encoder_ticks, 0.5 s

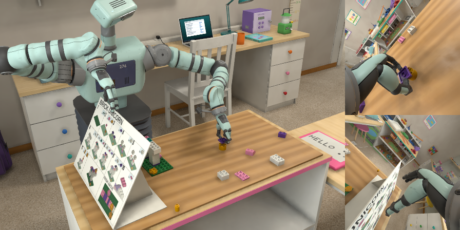R joints 120 73 -77 117 -128 97 -137, 516 -152 331, 3 0 -100, 100 0 3, 81, tips 13 -10 103, 18 89 104, 3 89 105. L joints 34 72 -31 117 63 -75 73, 517 312 39, 1 0 -100, -100 0 -1, 16, tips 14 -19 90, 14 -59 92, 5 -37 56. Torso joints 174. Base. Camera 1528 -441 797, -80 41 -45, 47 88 -4
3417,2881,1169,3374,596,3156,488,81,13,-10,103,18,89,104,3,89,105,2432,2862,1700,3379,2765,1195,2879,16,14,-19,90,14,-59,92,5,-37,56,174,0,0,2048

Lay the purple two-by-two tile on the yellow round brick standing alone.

3416,2881,1170,3374,597,3155,488,81,13,-10,103,18,89,104,3,89,105,2437,2836,1690,3364,2741,1200,2874,2,14,-21,90,14,-55,91,5,-37,57,174,0,0,2048
